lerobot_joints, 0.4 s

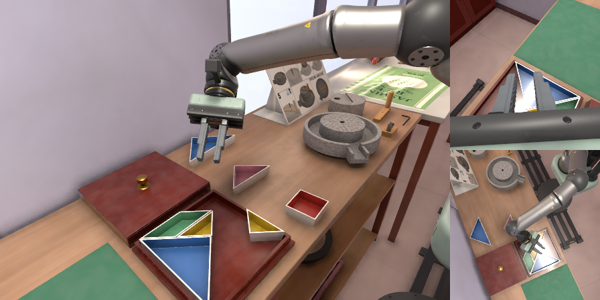R joints -55 54 -49 69 -92 -97 -124, 506 470 258, -41 69 -60, 82 56 9, 22. Torso joints 495. Base. Camera 155 775 554, 60 -60 -52, -72 -69 -5
{"j1.pos": -54.6, "j2.pos": 54.1, "j3.pos": -48.6, "j4.pos": 69.1, "j5.pos": -92.4, "j6.pos": -97.3, "j7.pos": -123.9, "grip.pos": 20, "t1.pos": 495.3, "forward.pos": 0.0, "left.pos": 0.0, "turn_left.pos": 0.0}

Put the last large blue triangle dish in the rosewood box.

{"j1.pos": -50.2, "j2.pos": 51.6, "j3.pos": -52.8, "j4.pos": 77.3, "j5.pos": -89.8, "j6.pos": -93.9, "j7.pos": -122.3, "grip.pos": 20, "t1.pos": 496.1, "forward.pos": 0.0, "left.pos": 0.2, "turn_left.pos": 0.0}
